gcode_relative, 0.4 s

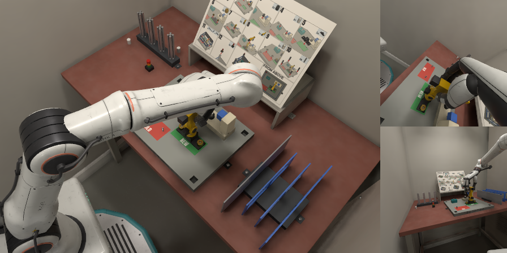R 589 84 156, 0 4 -100, -20 98 4, 20, tips 21 44 176, 34 85 178, 9 86 178, -15 61 79, -31 60 72. Base. Camera 295 -378 956, 28 45 -85, 85 -52 0

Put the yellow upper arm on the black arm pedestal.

G91 G1 X0.4 Y0.3 Z0.1 A0.0 B0.0 C0.0 S26.2
M100 (thumb) -2.7 -25.7 7.1
M100 (index) 2.1 15.5 4.3
M100 (middle) 1.1 13.5 4.6
